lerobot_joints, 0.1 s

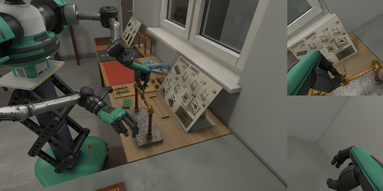R joints 56 58 -87 114 -14 -80 105, 533 -261 213, 53 -22 -82, 74 -35 58, 35, tips 15 22 125, 24 72 125, 6 72 125, -10 41 66, -22 40 59. L joints 91 16 -100 90 49 -84 111, 545 -9 263, 8 -10 -99, -88 -48 -2, 0, tips 16 -36 124, 17 -51 125, 6 -45 64, -10 -43 57, -21 -41 52. Torso joints 335. Base. Camera 643 -688 697, -12 81 -58, 99 15 1
{"right_j1.pos": 56.2, "right_j2.pos": 57.5, "right_j3.pos": -86.9, "right_j4.pos": 114.1, "right_j5.pos": -14.1, "right_j6.pos": -79.9, "right_j7.pos": 105.3, "right_grip.pos": 36, "right_thumb_x.pos": 15.0, "right_thumb_y.pos": 22.0, "right_thumb_z.pos": 124.5, "right_index_x.pos": 23.8, "right_index_y.pos": 72.2, "right_index_z.pos": 125.0, "right_middle_x.pos": 6.0, "right_middle_y.pos": 71.6, "right_middle_z.pos": 125.3, "right_ring_x.pos": -9.7, "right_ring_y.pos": 40.7, "right_ring_z.pos": 65.8, "right_little_x.pos": -21.8, "right_little_y.pos": 39.5, "right_little_z.pos": 59.3, "left_j1.pos": 90.7, "left_j2.pos": 16.4, "left_j3.pos": -99.7, "left_j4.pos": 89.8, "left_j5.pos": 49.0, "left_j6.pos": -83.9, "left_j7.pos": 110.6, "left_grip.pos": 0, "left_thumb_x.pos": 15.6, "left_thumb_y.pos": -36.1, "left_thumb_z.pos": 124.3, "left_index_x.pos": 16.7, "left_index_y.pos": -50.5, "left_index_z.pos": 125.3, "left_middle_x.pos": 6.3, "left_middle_y.pos": -44.8, "left_middle_z.pos": 64.1, "left_ring_x.pos": -10.1, "left_ring_y.pos": -43.0, "left_ring_z.pos": 57.0, "left_little_x.pos": -21.4, "left_little_y.pos": -41.2, "left_little_z.pos": 51.9, "t1.pos": 335.3, "forward.pos": 0.0, "left.pos": 0.0, "turn_left.pos": 0.0}

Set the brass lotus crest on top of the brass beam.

{"right_j1.pos": 56.2, "right_j2.pos": 57.5, "right_j3.pos": -86.9, "right_j4.pos": 114.1, "right_j5.pos": -14.1, "right_j6.pos": -79.9, "right_j7.pos": 105.3, "right_grip.pos": 37, "right_thumb_x.pos": 15.1, "right_thumb_y.pos": 22.1, "right_thumb_z.pos": 124.5, "right_index_x.pos": 23.8, "right_index_y.pos": 72.0, "right_index_z.pos": 125.0, "right_middle_x.pos": 6.0, "right_middle_y.pos": 71.6, "right_middle_z.pos": 125.3, "right_ring_x.pos": -9.7, "right_ring_y.pos": 40.4, "right_ring_z.pos": 65.2, "right_little_x.pos": -21.6, "right_little_y.pos": 39.5, "right_little_z.pos": 59.4, "left_j1.pos": 90.1, "left_j2.pos": 16.5, "left_j3.pos": -99.6, "left_j4.pos": 89.5, "left_j5.pos": 49.1, "left_j6.pos": -83.5, "left_j7.pos": 110.8, "left_grip.pos": 0, "left_thumb_x.pos": 16.5, "left_thumb_y.pos": -44.5, "left_thumb_z.pos": 121.7, "left_index_x.pos": 18.0, "left_index_y.pos": -45.0, "left_index_z.pos": 123.1, "left_middle_x.pos": 6.3, "left_middle_y.pos": -44.8, "left_middle_z.pos": 64.2, "left_ring_x.pos": -10.1, "left_ring_y.pos": -43.1, "left_ring_z.pos": 56.9, "left_little_x.pos": -21.0, "left_little_y.pos": -41.1, "left_little_z.pos": 52.0, "t1.pos": 335.3, "forward.pos": 0.1, "left.pos": -0.1, "turn_left.pos": 0.0}
